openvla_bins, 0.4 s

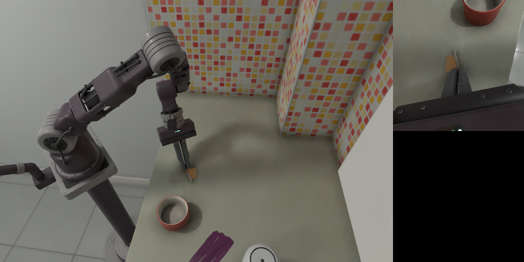R -37 111 852, 21 91 36, -93 30 -21, 5. Camera 721, -5 -67 -74

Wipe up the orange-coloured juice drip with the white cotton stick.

134 126 130 128 128 128 12
